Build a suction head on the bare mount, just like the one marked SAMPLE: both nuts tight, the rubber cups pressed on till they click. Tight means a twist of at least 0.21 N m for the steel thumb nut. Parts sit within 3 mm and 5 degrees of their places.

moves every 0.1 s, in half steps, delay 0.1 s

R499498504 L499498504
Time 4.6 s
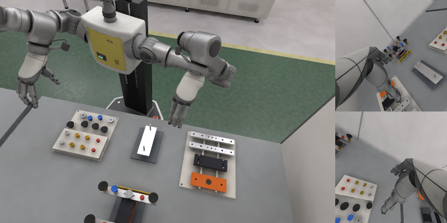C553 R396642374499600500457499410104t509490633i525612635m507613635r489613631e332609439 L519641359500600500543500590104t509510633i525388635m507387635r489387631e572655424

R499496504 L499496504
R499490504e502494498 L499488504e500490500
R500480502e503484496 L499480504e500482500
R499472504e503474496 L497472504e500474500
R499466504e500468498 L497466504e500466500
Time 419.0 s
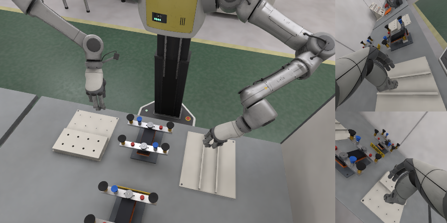C553 R439669389500600499501499400050t513517634i526583635m507584635r489543571e369570440 L560683350500600500598500519040t514477634i526421635m507421635r489457571e646607411

hold
hold
hold
hold
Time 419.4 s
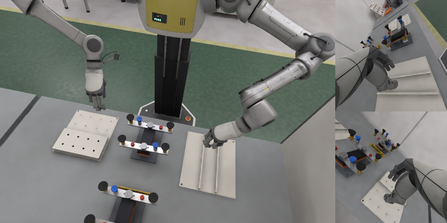C553 R439669389500600499501499400050t513517634i526583635m507584635r489543571e369570440 L560683350500600500598500518040t514477634i526421635m507421635r489457571e646607411

hold
hold
hold
hold
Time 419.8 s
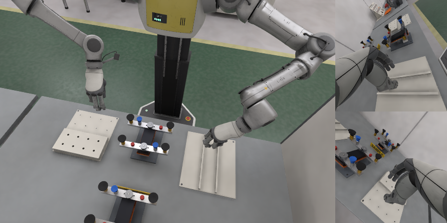C553 R439669389500600499501499400050t513517634i526583635m507584635r489543571e369570440 L560683350500600500598500519040t514477634i526421635m507421635r489457571e646607411

done
